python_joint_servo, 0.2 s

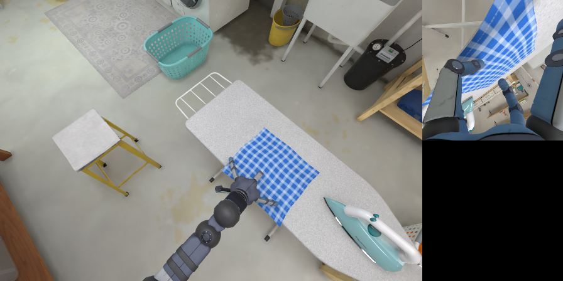R joints -2 -6 105 1 -56 2, 442 15 925, 69 2 -72, 72 -2 69, 43, tips 0 -32 148, 115 0 129, 0 27 147, -115 0 129. Torso joints 669. Base. Camera 239 40 1653, 25 26 -93, 72 -69 0
arm.servo_j([-0.042, -0.099, 1.840, 0.014, -0.978, 0.036])
arm.gripper.move(0.043)
arm.move_thumb(0.000, -0.032, 0.148)
arm.move_index(0.115, 0.000, 0.129)
arm.move_middle(0.000, 0.027, 0.147)
arm.move_ring(-0.115, 0.000, 0.129)
torso.move(0.669)
base.move(0.000, 0.000, 0.000)

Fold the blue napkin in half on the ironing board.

arm.servo_j([-0.196, -0.207, 1.904, 0.126, -0.879, 0.071])
arm.gripper.move(0.033)
arm.move_thumb(0.000, -0.026, 0.146)
arm.move_index(0.114, 0.000, 0.129)
arm.move_middle(0.000, 0.024, 0.146)
arm.move_ring(-0.114, 0.000, 0.129)
